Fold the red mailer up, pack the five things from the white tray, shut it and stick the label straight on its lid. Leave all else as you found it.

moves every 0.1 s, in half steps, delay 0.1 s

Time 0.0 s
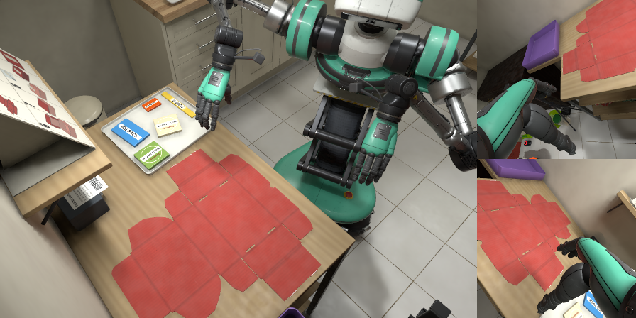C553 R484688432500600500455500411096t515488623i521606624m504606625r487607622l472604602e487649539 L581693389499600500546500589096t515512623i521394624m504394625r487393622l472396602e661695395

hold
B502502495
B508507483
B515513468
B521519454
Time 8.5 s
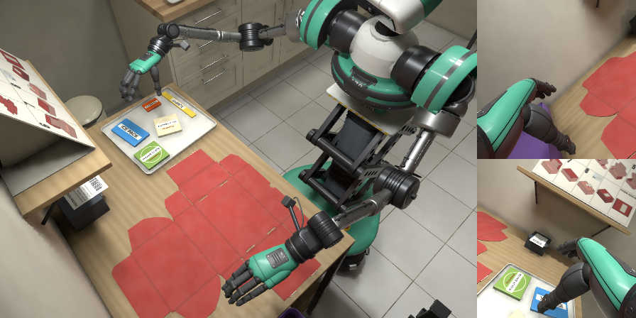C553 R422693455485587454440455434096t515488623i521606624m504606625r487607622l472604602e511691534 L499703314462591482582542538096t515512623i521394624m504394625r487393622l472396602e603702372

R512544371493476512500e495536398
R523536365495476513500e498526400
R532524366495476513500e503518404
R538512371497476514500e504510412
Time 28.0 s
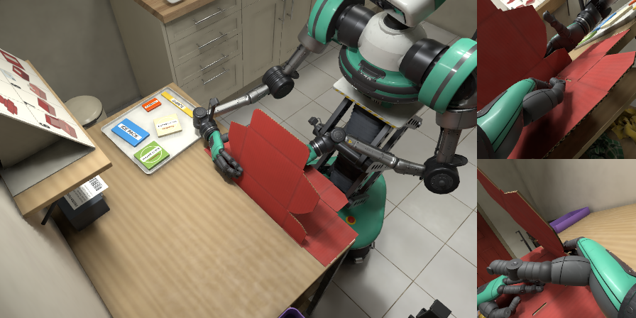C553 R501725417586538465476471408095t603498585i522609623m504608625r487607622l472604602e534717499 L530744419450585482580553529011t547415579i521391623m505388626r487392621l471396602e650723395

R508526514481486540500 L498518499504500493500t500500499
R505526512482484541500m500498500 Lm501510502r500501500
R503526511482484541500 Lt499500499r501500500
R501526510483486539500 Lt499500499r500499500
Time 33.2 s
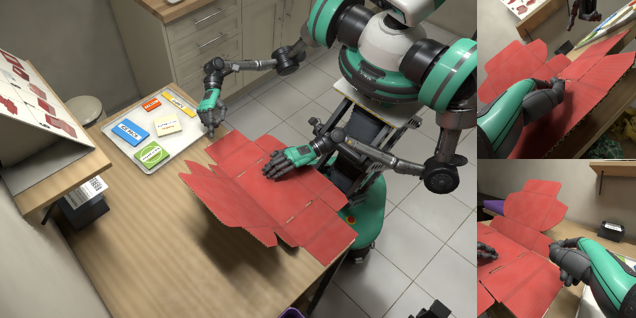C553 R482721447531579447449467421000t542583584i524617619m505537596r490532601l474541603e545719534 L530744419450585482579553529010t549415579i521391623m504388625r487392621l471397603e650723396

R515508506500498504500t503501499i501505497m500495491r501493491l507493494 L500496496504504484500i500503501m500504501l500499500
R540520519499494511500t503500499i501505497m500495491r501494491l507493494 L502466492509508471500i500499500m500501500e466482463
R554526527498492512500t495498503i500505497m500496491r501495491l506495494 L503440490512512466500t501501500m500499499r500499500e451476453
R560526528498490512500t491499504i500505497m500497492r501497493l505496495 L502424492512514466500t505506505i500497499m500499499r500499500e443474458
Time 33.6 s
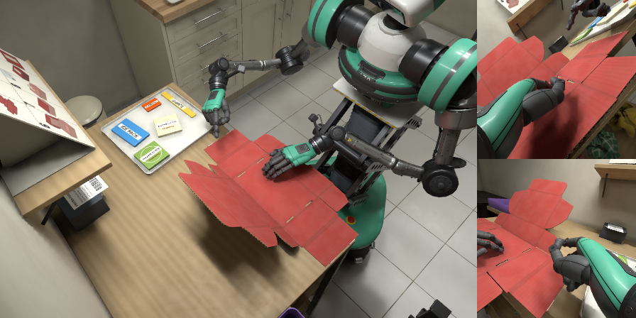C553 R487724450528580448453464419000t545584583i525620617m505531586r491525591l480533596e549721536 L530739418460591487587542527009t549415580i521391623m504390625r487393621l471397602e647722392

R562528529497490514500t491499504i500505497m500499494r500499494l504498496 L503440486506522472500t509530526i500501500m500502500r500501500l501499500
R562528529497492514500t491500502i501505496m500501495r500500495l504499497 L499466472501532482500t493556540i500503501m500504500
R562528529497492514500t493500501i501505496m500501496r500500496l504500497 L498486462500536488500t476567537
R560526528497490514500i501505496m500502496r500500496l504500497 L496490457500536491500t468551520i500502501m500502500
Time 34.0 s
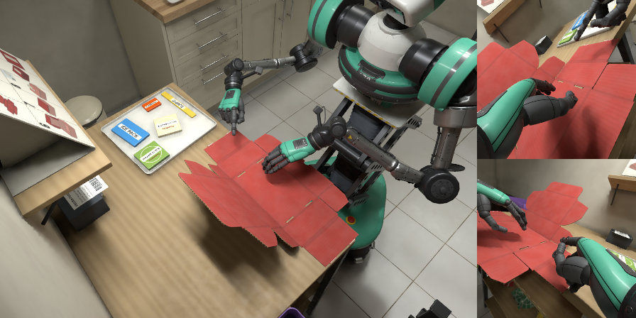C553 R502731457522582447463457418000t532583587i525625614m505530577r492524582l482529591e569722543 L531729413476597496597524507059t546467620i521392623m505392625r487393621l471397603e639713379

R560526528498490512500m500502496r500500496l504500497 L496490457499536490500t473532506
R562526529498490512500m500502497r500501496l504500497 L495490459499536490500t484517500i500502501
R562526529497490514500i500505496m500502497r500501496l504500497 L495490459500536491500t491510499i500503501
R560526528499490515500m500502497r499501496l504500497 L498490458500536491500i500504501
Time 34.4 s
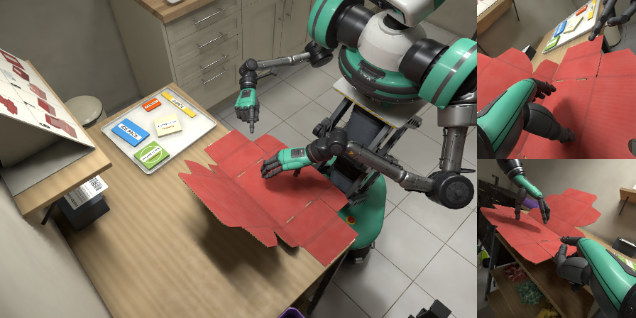C553 R514736463517583447472452417000t530583588i525627613m505532573r492524578l483529589e581720546 L530727406482598499597517482090t520498626i521394624m505393625r487393621l472399604e639706372

R561526526499490515500i500505496m500502497r499501496l504500496e557466533 L498490458498536492500t497503499i500504501
R563526527497490514500i500505496m500502497r499501496e552456542 L497490460498536492500i500504500m499502500r500501500l500498499
R563528527497490514500m500502497r500501496l504500496e549452540 L496492461499538490500i500504500m499503500r500503500l499499499
R561530526497490514500i501504496m500502497r500501496l504500496e545454534 L494492460499538490500t499500500i500504500m500504500r500504500l499500500
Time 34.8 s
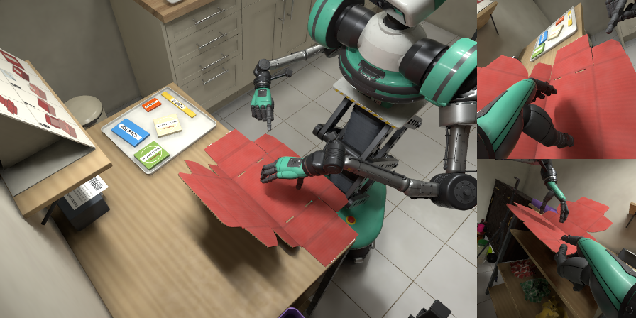C553 R529742469510584446485448416000t530583588i525632609m505535568r492527572l483528585e598710555 L530725396490599502587510452089t516502624i521401625m504395625r487395621l472399604e636697365

R552538513498490512500i501504496m500503498r500502497l504500496e530462528 L494494460498536492500i500503500m500505500r500504500l500501501
R540552497498490512500i501504496m500503498r499502497l504500496e517482511 L495500463498536492500m500505500r500504500l500501500
R528560486498492512500m500503498r499502497l503500496e506502494 L492518468498532492500m500505500r500504500l500501501
R518562476498492512500i500504496m500502498r499502497l503500496e494514490 L488544475499526493500m500504500r500504500l500502501
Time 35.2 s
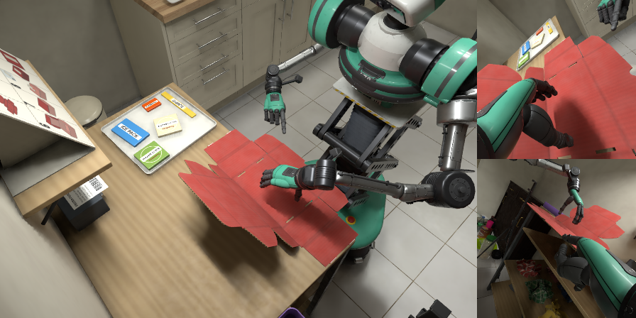C553 R537751470505584445495445416000t530583588i526634608m505539566r492529568l484528582e602705558 L529725389496600502574504433085t515502624i521404625m504400625r487400621l472401605e630693364

R508550461497494510500i500504496r499502497l503500496e479522489 L490552485500518496500m500503500r500503500
R499532447499496506500i500504496r499502497l503500496e466524491 L494544494
R494516435500498504500i500504496r500502497l502500496e463528484 L498532499
R491504429i501504496r500502497 L500522500
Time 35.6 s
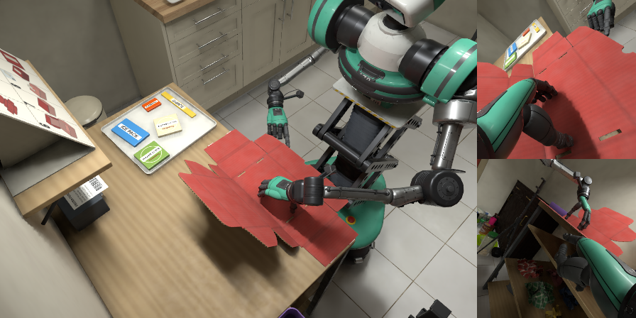C553 R538760460502583444502444417000t530583588i526636606m505540564r491532564l484527578e598710555 L527735386499600502566502425084t515503624i521404625m504403625r487403621l472403606e625695367

R490476442504496500500i501504496r500502497l502501497 L503522499
R493442471511488501500i501504496r499503498l501501497
R492424486515484501500i500504496r499503498l501501497 Lm500500501
R486426483520484502500i500504496r499503498l501500497 Lt500497500
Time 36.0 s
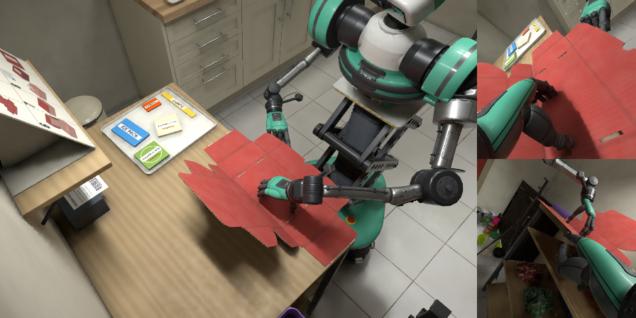C553 R537753451504586449508449415000t530583588i527639603m505540564r491535561l484528574e589714554 L527735386498600501566502425085t515504624i521404625m504404624r487403621l472403606e624695367

R482428474526484503500l501500496e405512494
R477430467532484504500i499504496l500500496e388516476 Lt500496501
R472432464536486506500i498504495e372514460 L504520497501500498500t500495501
R466436463536488508500l500501498e365506442 Lm501500501
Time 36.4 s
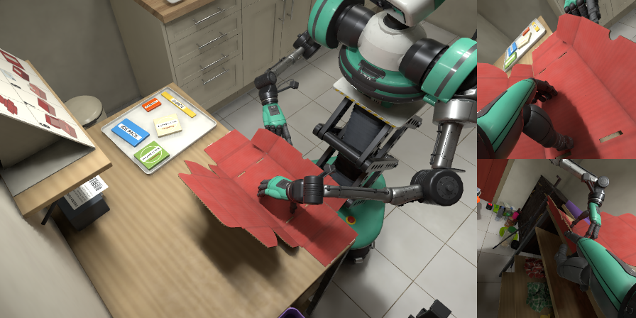C553 R533737446506596471522471407000t530583588i527640602m505540564r490538559l483528570e563716552 L527735386498600501566502425085t515504624i521404625m504404625r487403621l472403606e624695367

R459442462536490508500i496504495l499501498e367498427 Lt500495501m501501502
R452448463536490508500i496504495l499502498e376488414
R449464463530490507500i496504495 Lt500495501
R448480462518490505500i496504495l499501498 L504522497t499494501
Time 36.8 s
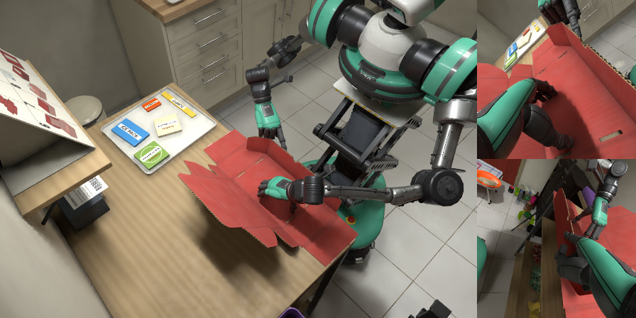C553 R525728441501600495530495405000t530583588i526639602m505540564r490537559l481529567e542715540 L527735386498600501566502425085t515504624i521404625m504403625r487403621l472403606e625695367

R452500463508492502500l501501497
R454516463504496500500l501501496 Lm502502501
R459528466i494504495r500501501l502502497
R464536469504502497500i491504495r501502503l501502497
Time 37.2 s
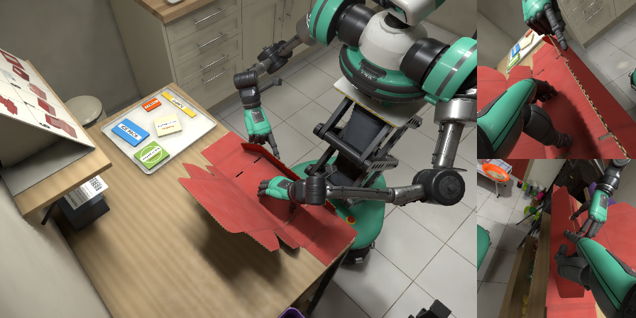C553 R516727435499600500537500407000t530583588i530641599m505540564r490537557l481530564e531712528 L526734386495600502567505426082t514501625i521404625m501403625r487403621l472403606e625695367

R475534479i491504495r501503504l501502497 Lt501498500
R486524488i491504495l500502497
R504508500i491504495r500502504 Lt502499500m505501502
R525492516510510499500i491504495r499501505l500502498 Li502500501m505501503
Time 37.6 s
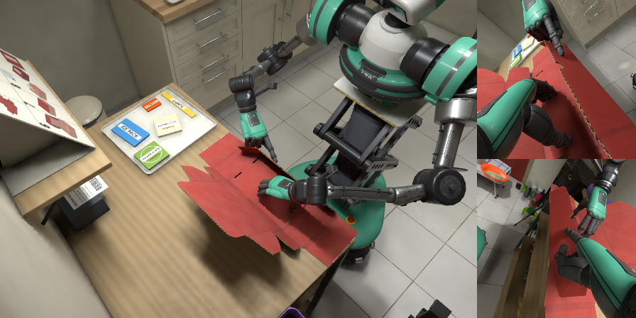C553 R514729433499600497538498407000t530583588i531645595m505540564r491538557l481533560e531713526 L526733386494600502567506426081t513500624i520404625m501404624r487403621l472403606e625695367

R543488530505512496500i491504495r498500506l500502498 Lt503500501m506501503
R552496542494514494500i491503495r497499505l500502498 Lt504499501i500501500
R536506563492510493500i492503494r498499500l500502498e557502579
R509510584497504496500i497500499r500499497l500502498e554488584 Li499499500m500498500
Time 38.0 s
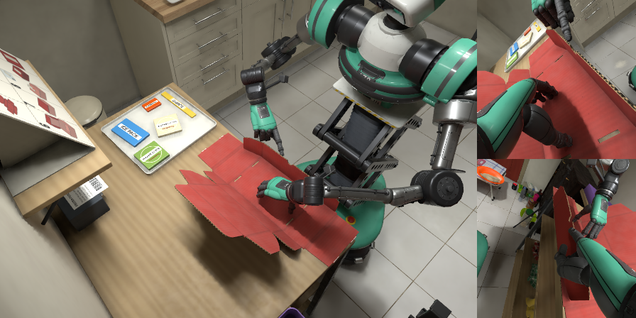C553 R524727441501600495531495405000t530583588i523648590m505540564r489538563l480535558e536713536 L526735386497600501567503426081t514501625i521405626m506405627r487403621l472403606e625695367

R478510595501498498500i503495507r501500496l500502498e542476578 Lt502495500i500501500m499500499
R456506597503496499500i507493510l500502498e532474563 Lt502492501i500503501m499501499
R440500590504494497500
R426494581503494499500i502498502 Lt503494501i500502500m500502500
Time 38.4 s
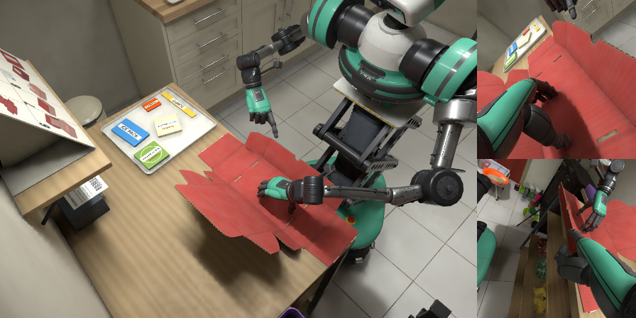C553 R516729464501600494532494406000t530583588i527643598m505540564r490538559l479538555e547708555 L527735386498600500566501425080t512501625i521406626m504404625r487403621l472403606e624695367

R414490565504494500500i500500499 Lt503496501i500501500
R406488547504492500500i500501499
R402492513503492499500 Lt503497501i500499500m500501501
R403500472503494499500 Lt503498500
